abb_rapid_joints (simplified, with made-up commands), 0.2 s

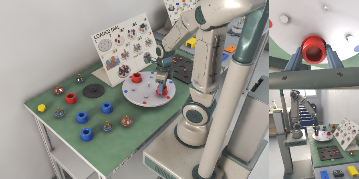R joints -11 0 -34 144 -1 37 -42, 308 -104 85, -1 0 -100, 34 -94 0, 47. Torso joints 489. Base. Camera -211 710 885, 50 -58 -64, -76 -65 0
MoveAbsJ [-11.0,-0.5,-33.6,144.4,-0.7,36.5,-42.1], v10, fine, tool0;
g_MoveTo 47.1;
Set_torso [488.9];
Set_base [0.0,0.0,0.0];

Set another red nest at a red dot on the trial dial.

MoveAbsJ [-10.9,0.4,-33.6,144.8,0.1,35.3,-43.0], v30, fine, tool0;
g_MoveTo 36.9;
